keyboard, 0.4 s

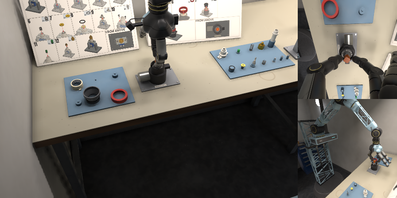R 28 581 755, 1 100 0, -21 0 98, 29, tips 0 -27 176, 30 124 157, 0 25 178, -30 125 157. Base. Camera 693, 0 73 69, 100 0 0

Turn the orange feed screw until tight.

> f1 s1 q44 x1
